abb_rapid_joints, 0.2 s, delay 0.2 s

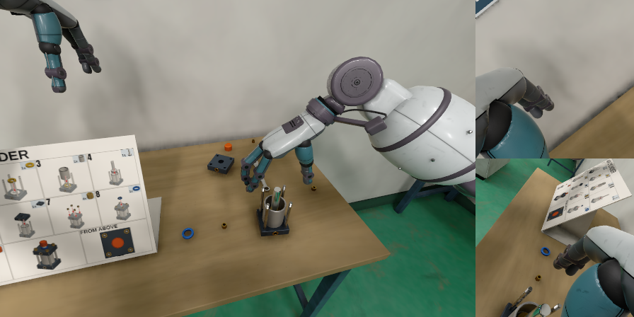R joints 87 52 -42 120 100 -84 -28, 576 -138 1021, 0 0 -100, 0 100 0, 119, tips 22 -14 152, 33 128 154, 9 130 154. L joints 99 41 -24 106 53 -115 31, 742 306 1233, 0 0 -100, -100 0 0, 119, tips 21 14 152, 30 -130 154, 6 -130 154. Torso joints 400. Base. Camera 234 -8 1363, 79 -7 -61, -9 -100 0
T_ROB_R: MoveAbsJ [86.5,51.7,-42.5,120.2,100.3,-84.4,-28.5], vmax, fine, tool0;
T_ROB_R: g_MoveTo 119.0;
T_ROB_R: Set_thumb [21.6,-14.1,151.5];
T_ROB_R: Set_index [33.4,127.8,154.3];
T_ROB_R: Set_middle [9.0,130.1,154.1];
T_ROB_L: MoveAbsJ [99.3,41.0,-23.6,105.6,53.2,-115.5,31.3], vmax, fine, tool0;
T_ROB_L: g_MoveTo 119.0;
T_ROB_L: Set_thumb [21.4,13.5,151.9];
T_ROB_L: Set_index [30.0,-129.6,153.6];
T_ROB_L: Set_middle [5.8,-130.1,154.5];
Set_torso [399.8];
Set_base [0.0,0.0,0.0];

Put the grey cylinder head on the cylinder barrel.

T_ROB_R: MoveAbsJ [88.2,49.9,-42.9,118.3,99.4,-85.0,-27.0], vmax, fine, tool0;
T_ROB_R: g_MoveTo 105.7;
T_ROB_R: Set_thumb [21.7,-2.7,152.8];
T_ROB_R: Set_index [33.4,121.3,154.5];
T_ROB_R: Set_middle [9.0,122.3,154.1];
T_ROB_L: MoveAbsJ [99.3,41.0,-23.6,105.5,53.1,-115.4,31.2], vmax, fine, tool0;
Set_base [-0.2,0.0,0.0];
